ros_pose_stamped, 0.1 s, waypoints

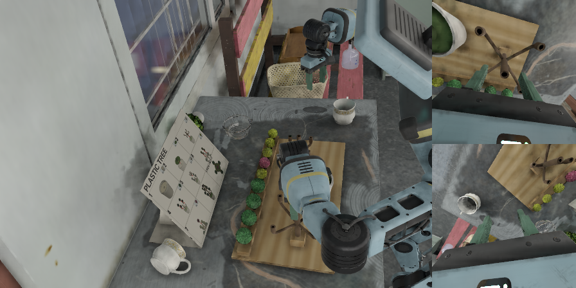R 449 -326 272, 0 0 -100, 61 79 0, 56. L 455 202 180, 0 0 -100, 0 100 0, 67. Base. Camera 315 1057 1164, 30 -71 -63, -95 -27 -14
right_pose: {position: {x: 0.4494, y: -0.3264, z: 0.2716}, orientation: {x: 0.323, y: 0.947, z: 0.002, w: 0.001}}
right_gripper: {position: 0.0562}
left_pose: {position: {x: 0.4546, y: 0.2023, z: 0.1799}, orientation: {x: -0.001, y: -1.000, z: -0.001, w: 0.001}}
left_gripper: {position: 0.0670}
base: {forward: 0.0000, left: 0.0000, turn_left: 0.000}

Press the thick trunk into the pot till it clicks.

right_pose: {position: {x: 0.4498, y: -0.3258, z: 0.2715}, orientation: {x: 0.318, y: 0.948, z: 0.002, w: 0.001}}
left_pose: {position: {x: 0.4540, y: 0.2021, z: 0.1674}, orientation: {x: -0.002, y: -1.000, z: 0.005, w: 0.002}}
left_gripper: {position: 0.0415}
base: {forward: -0.0007, left: -0.0004, turn_left: 0.000}
